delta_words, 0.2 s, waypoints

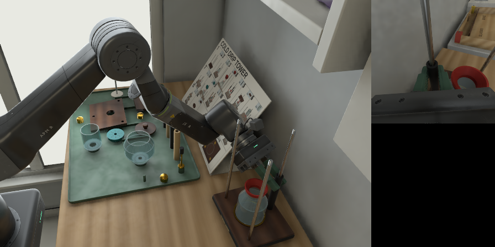R 254 611 528, 59 43 -68, -75 -1 -66, 19. Base. Camera 734, 2 62 78, 100 -3 0

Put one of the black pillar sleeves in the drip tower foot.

R right 0 tipaway 1 tipright 1 open 15 B500499500
